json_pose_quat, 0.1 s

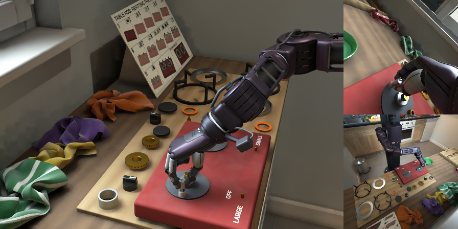R 485 219 93, 5 9 -100, 84 54 9, 3, tips 12 31 104, 20 48 105, 5 45 105, -9 36 47, -18 35 42. Base. Camera 201 756 586, 44 -76 -49, -87 -50 0
{"arm": {"position": [0.485, 0.219, 0.093], "rotation": [0.001, -0.477, -0.877, -0.050], "gripper": 0.003, "thumb": [0.012, 0.031, 0.104], "index": [0.020, 0.048, 0.105], "middle": [0.005, 0.045, 0.105], "ring": [-0.009, 0.036, 0.047], "little": [-0.018, 0.035, 0.042]}, "base": [0.000, 0.000, 0.000]}

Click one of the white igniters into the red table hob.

{"arm": {"position": [0.486, 0.218, 0.087], "gripper": 0.000, "thumb": [0.013, 0.043, 0.100], "index": [0.019, 0.041, 0.103], "middle": [0.005, 0.040, 0.102]}}
